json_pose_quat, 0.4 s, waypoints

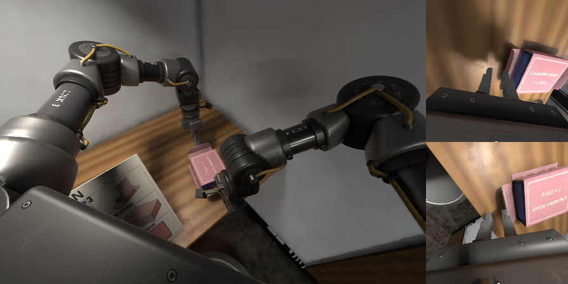R 352 70 57, 19 18 -97, 69 67 26, 22. L 544 254 56, -19 -18 -96, -69 -68 26, 22. Base. Head 20 50. Camera 122 26 622, 60 22 -77, 34 -94 0
{"right": {"position": [0.352, 0.070, 0.057], "rotation": [0.051, 0.387, 0.913, 0.119], "gripper": 0.022}, "left": {"position": [0.544, 0.254, 0.056], "rotation": [0.122, 0.914, -0.383, -0.052], "gripper": 0.022}, "base": [0.000, 0.000, 0.000], "head": [0.349, 0.880]}

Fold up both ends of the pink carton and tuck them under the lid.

{"right": {"position": [0.354, 0.074, 0.052], "rotation": [0.064, 0.385, 0.908, 0.150]}, "left": {"position": [0.541, 0.251, 0.052], "rotation": [0.151, 0.910, -0.381, -0.066]}}
